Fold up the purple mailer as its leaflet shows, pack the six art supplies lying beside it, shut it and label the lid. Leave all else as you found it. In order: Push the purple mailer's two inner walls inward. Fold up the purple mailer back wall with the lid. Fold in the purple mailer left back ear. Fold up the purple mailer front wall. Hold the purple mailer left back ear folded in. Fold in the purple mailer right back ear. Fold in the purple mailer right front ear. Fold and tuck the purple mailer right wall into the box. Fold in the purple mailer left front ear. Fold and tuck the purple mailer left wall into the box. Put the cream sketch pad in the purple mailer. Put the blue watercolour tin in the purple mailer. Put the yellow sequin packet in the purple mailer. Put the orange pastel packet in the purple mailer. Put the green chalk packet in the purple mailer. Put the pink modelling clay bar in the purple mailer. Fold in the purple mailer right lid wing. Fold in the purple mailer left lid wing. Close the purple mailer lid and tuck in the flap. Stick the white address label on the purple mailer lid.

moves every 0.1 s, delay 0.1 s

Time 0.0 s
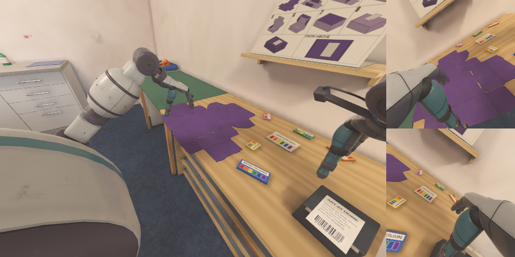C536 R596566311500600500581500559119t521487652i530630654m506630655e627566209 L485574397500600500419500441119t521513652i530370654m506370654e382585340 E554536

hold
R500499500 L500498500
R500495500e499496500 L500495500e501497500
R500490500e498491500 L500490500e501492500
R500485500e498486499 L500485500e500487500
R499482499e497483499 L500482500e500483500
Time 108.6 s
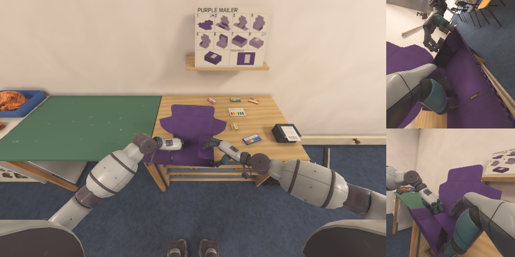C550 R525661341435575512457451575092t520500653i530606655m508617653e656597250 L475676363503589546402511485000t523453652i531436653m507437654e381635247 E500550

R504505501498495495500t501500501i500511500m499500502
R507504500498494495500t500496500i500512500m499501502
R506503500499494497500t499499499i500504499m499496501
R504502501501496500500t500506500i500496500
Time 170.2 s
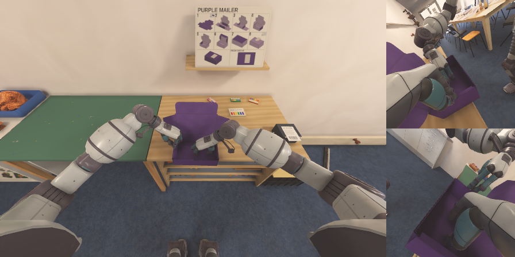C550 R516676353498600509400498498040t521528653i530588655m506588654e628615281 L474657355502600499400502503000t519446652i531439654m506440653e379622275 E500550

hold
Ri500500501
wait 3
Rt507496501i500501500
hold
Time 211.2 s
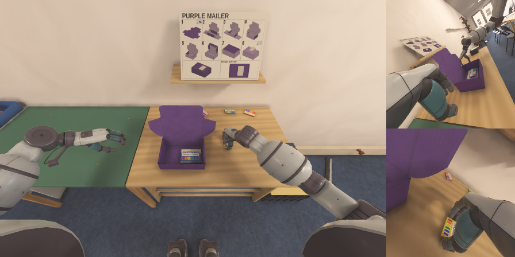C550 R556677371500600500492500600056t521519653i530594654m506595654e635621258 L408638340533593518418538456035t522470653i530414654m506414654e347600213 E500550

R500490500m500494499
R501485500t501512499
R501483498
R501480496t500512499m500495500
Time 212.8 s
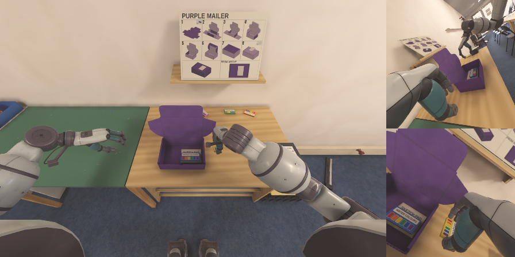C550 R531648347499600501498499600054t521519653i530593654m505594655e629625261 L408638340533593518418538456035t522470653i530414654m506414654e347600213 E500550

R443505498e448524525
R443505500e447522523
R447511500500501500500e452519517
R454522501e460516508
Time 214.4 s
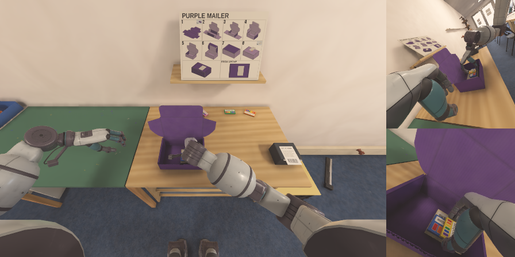C550 R497671347500600500500500600061t521516653i530597654m505597655e598641268 L408638340533593518418538456035t522470653i530414654m506414654e347600212 E500550

Rt500495500
Rt500498500
Rt500501500
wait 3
R500496500
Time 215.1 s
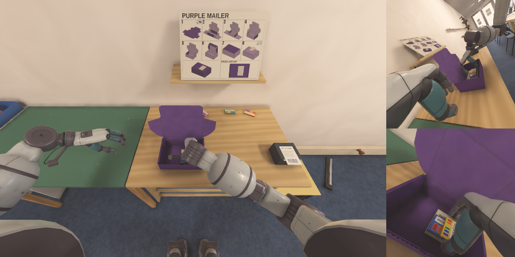C550 R497671347500600500500500600072t521512653i530604654m505604655e598641268 L408638340533593518418538456035t522470653i530414654m506414654e347600212 E500550

R501489499
R501478499
R500469498
R500471498
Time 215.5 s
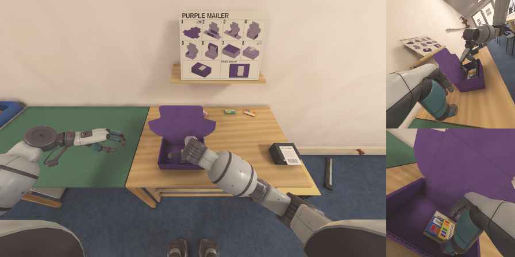C550 R497665347500600500500500600072t521512653i530604654m505604655e598641268 L408638340533593518418538456035t522470653i530414654m506414654e347600212 E500550

R500484499e499497508
hold
hold
hold
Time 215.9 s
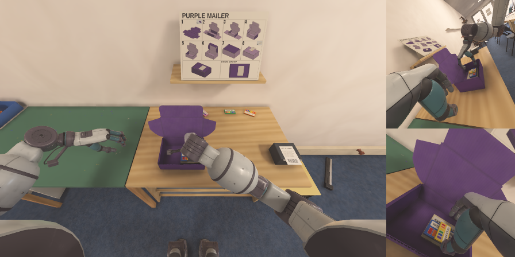C550 R497659346500600500500500600072t521512653i530604654m505604655e597640271 L408638340533593518418538456035t522470653i530414654m506414654e347600212 E500550

R501484500
R506471500499501500500t500498500i500502500m500502500
R524473500500503500500t500495500i500505500m500505500
R545488500500504500500t500494500i500506500m500506500e534489490
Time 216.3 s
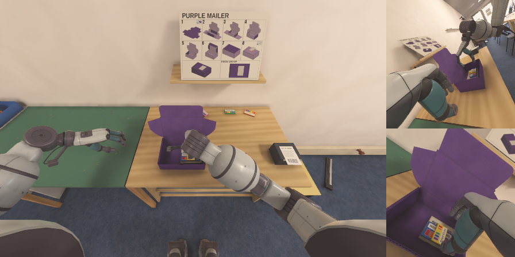C550 R499652346500600500501500600074t521511653i530605654m505605655e597639273 L408638340534593518418538456035t522470653i530414654m506414654e347600212 E500550

R557495499500505500500e546485482
R559494499499506500500e546483480
R558494500500506500500e543482478
R557496503500506499500e543481478
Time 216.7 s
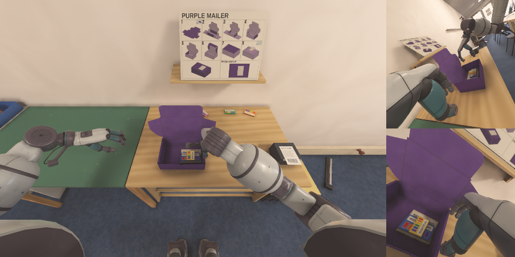C550 R523649346500600500509500600084t521506653i530610654m505610655e616632265 L408638340533593518418538456035t522470653i530414654m506414654e347600213 E500550

R557497508500505499500e542478480
R557496514500505500500e539476483
R556499518499504500500e536475485
R554501521499504500500e531476487
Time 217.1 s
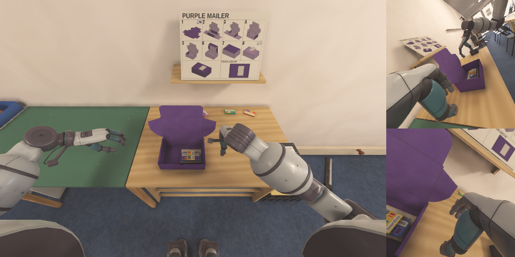C550 R544648350500600500515500599084t521506653i530610654m505610655e629625259 L408638340534592518419538456035t522470653i530414654m506414654e347600212 E500550

R553499525500503500500e528476490
R552500526501504500500e525477491
R552500526501504499500
R552499526501504499500
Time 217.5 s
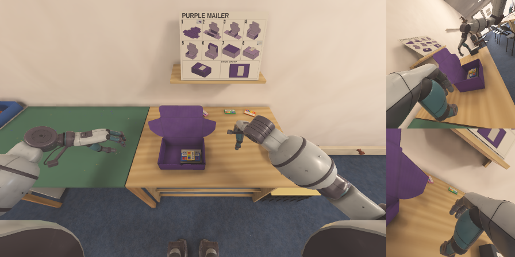C550 R567648361500600500520500598084t521506653i530610654m505610655e643614254 L408638340534593518419538456035t522470653i530414654m506414654e347600212 E500550

R552501525500503500500
R552501524500503500500
R552500525501504500500
R552500526501504500500
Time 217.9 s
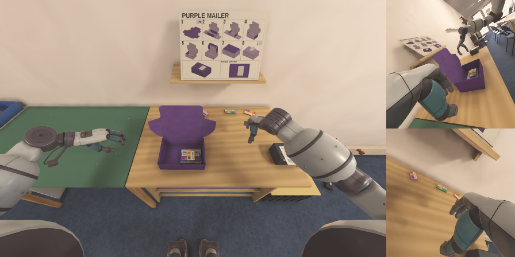C550 R586648369500600499524501597084t521506653i530610654m505610655e648608252 L408638340533593518418538456035t522470653i530414654m506414654e347600212 E500550

R551501527501504500500e510485501
R550501529501504500500e507487505
R544505535502505500500e499496511
R535510541503506500500
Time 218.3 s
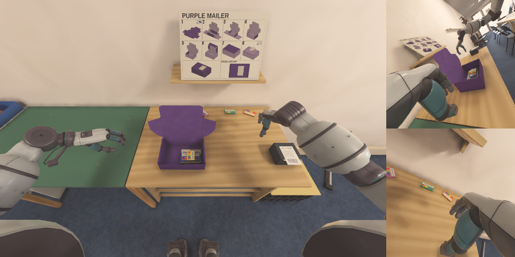C550 R606648381500600500529501596084t521506653i530610654m505610655e652602253 L408638340533593518418538456035t522470653i530414654m506414654e347600212 E500550

R521516548505507500500
R510520552506507500500
R502523554507507499500
R499524554507508499500
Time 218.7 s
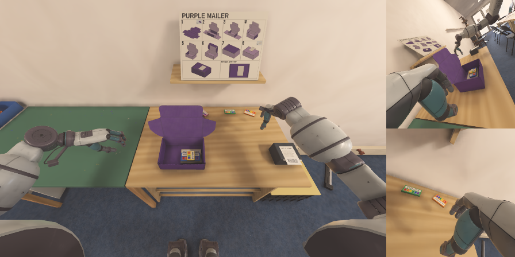C550 R615656403499600506539495592084t521506653i530610654m505610655e641610266 L408638340533593518418538456035t522470653i530414654m506414654e347600213 E500550

R498524554507508499500
R499523554507507500500e463514537
R499520555506505500500e464507541
R500516556504504499500e464500545
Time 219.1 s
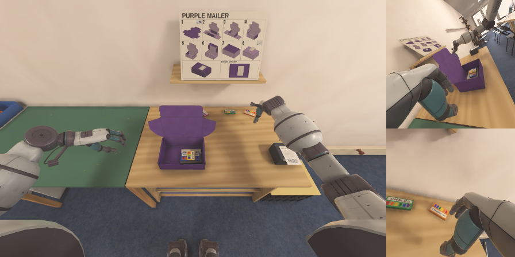C550 R615665425499599513548489587084t521506653i530610654m505610655e627615281 L408638340533593518418538456035t522470653i530414654m506414654e347600213 E500550

R500512558
R499508555
R498503536502500499500
R498501514
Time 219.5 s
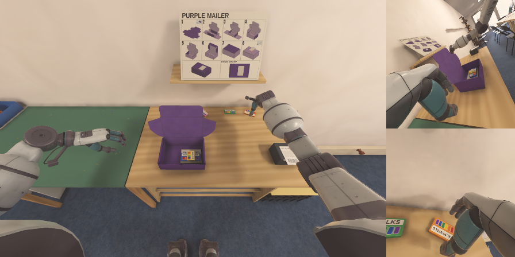C550 R615669444499599514549488586084t521506653i530610654m505610655e615612296 L408638340533593518418538456035t522470653i530414654m506414654e347600212 E500550

hold
R499499499
hold
hold
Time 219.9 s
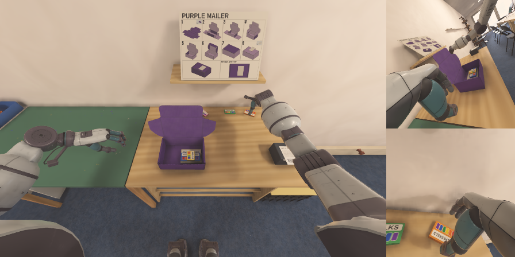C550 R615668446500599515549486586084t521506653i530610654m505610655e613612300 L408638340533593518418538456035t522470653i530414654m506414654e347600213 E500550

hold
R499501501
hold
hold
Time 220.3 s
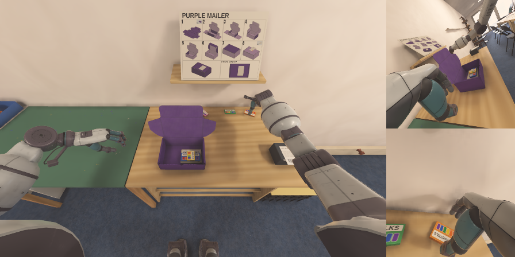C550 R615669446500599515549486586084t521506653i530610654m505610655e613612299 L408638340533593518418538456035t522470653i530414654m506414654e347600212 E500550

hold
R500500501
hold
R499503500497500500500
R497509498491500500500
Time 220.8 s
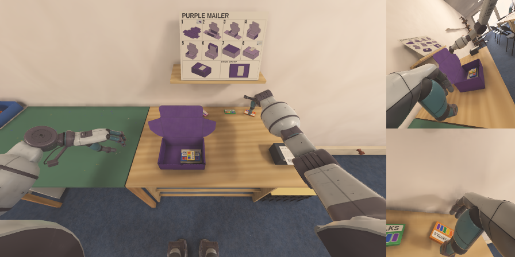C550 R615669446500599516549486586084t521506653i530610654m505610655e612611300 L408638340533593518418538456035t522470653i530414654m506414654e347600212 E500550

R496513498488499500500
R496515499489499500500
R498514499493500500500
R499514499497500500500
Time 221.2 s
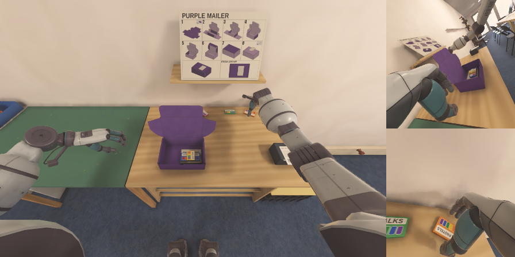C550 R614674445500600501549499587084t521506653i530610654m505610655e607608306 L408638340533593518418538456035t522470653i530414654m506414654e347600212 E500550

R500511499
R500507499
hold
hold
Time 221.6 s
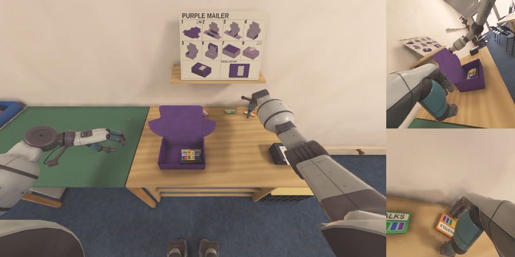C550 R613677445500600500548500588084t521506653i530610654m506610654e606608307 L408638340533593518418538456035t522470653i530414654m506414654e347600213 E500550

hold
Rm501500500
Rt501503500i500496500m500497500
Rt500507500i500492500m500493500
Rt500510500i500489500m500489500
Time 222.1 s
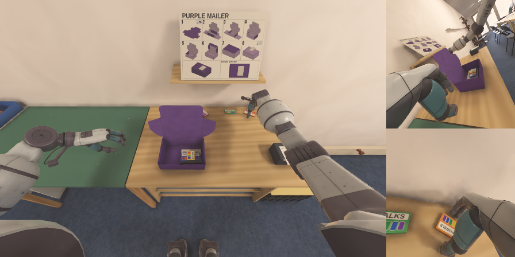C550 R613677445500600500548499587083t521506653i530608654m506610654e606609307 L408638340533593518418538456035t522470653i530414654m506414654e347600213 E500550

Rt500512500i500489500m500488500
Rt500511500i500489500m500488500
Rt500511500i500489500m500489500
Rt500510500i500495500m500490500
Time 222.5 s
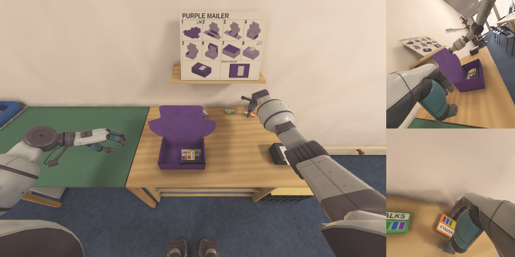C550 R613677445500600500548500588057t521517653i530594655m506595654e606608307 L408638340534593518418538456035t522470653i530414654m506414654e347600213 E500550

Rt500510500i500495500m500496500
Rt501501500i500499500m500501500
Rt501506499i500495499m500499499
Rt501510499i500492499m500496499
Rt501511498
Rt501513498i500491499m500494499
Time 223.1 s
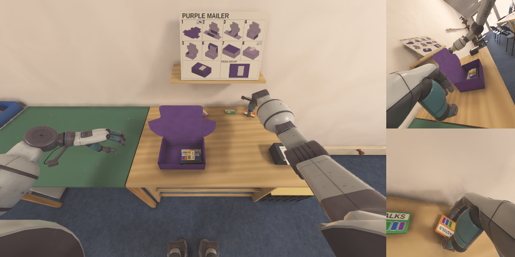C550 R613677445500600500548500588051t521520653i530591654m506591654e606608307 L408638340533593518418538456035t522470653i530414654m506414654e347600213 E500550

R501502500t501513498
R500497499
R500492498
R500489491
R501489482
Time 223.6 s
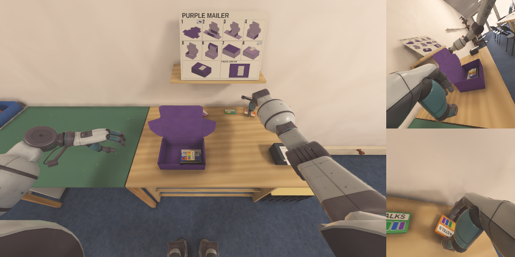C550 R613675444500600500549500587050t521520653i530590655m505591654e607609306 L408638339533593518418538456035t522470653i530414654m506414654e347600212 E500550

R500494470e525509472
R500495464
R499497458
R496498456
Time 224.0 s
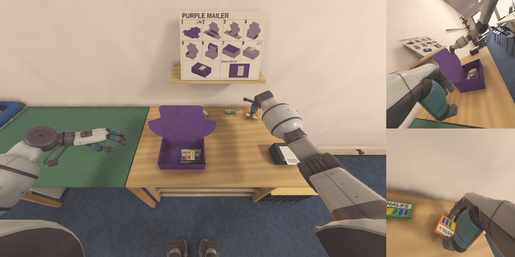C550 R613672433500600501549499587050t521520653i530590655m505591654e616612296 L408638340534592518419538456035t522470653i530414654m506414654e347600213 E500550

R482497459499498500500
R465493465499497500500
R453493468499496501500
R449493469499496501500e502509484
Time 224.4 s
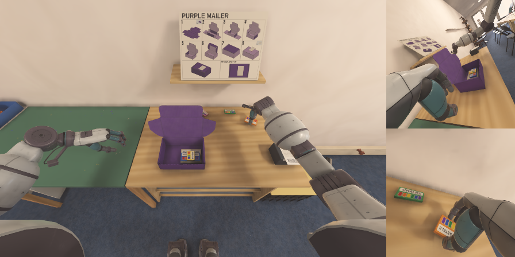C550 R604670417501600501546499589050t521520653i530590655m505591654e624617282 L408638340534593518418538456035t522470653i530414654m506414654e347600213 E500550

R449493469499496500500e501508487
R450492469499496500500
R450494469498496501500
R451493469499495501500
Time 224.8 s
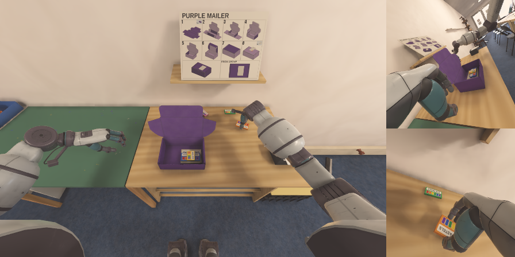C550 R582667403501600501541499591050t521520653i530590655m505591654e624622275 L408638340534593518418538456035t522470653i530414654m506414654e347600212 E500550

R451492468499495501500
R454492466499495500500
R458488463499495500500e499506491
R463485459499494500500e504503489
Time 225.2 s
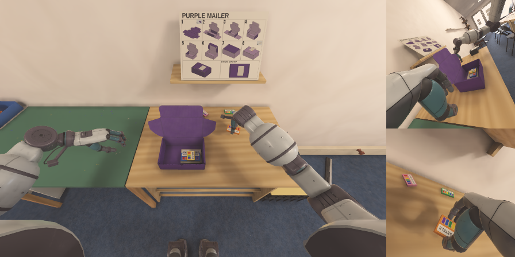C550 R566664391500600501535499594050t521520653i530590655m505591654e622625271 L408638340534593518418538456035t522470653i530414654m506414654e347600212 E500550

R469483454499493500500e508501485
R473483451499492500500e510500482
R474483449499492501500e511500481
R474483450499492501500e509500484
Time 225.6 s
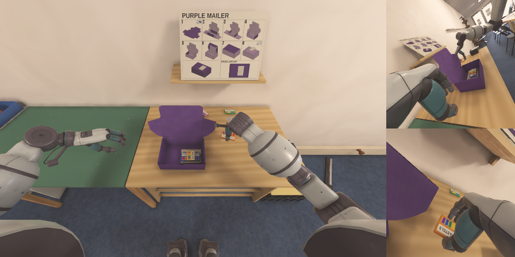C550 R552656370500600501525499597050t521520653i530590655m505591654e626626263 L408638340534593518418538456035t522470653i530414654m506414654e347600212 E500550

R473482452499492500500e506501488
R470481455499492500500t500512498m501495499e500502493
R462485462499493500500e489507500
R454490470498494500500e477513509
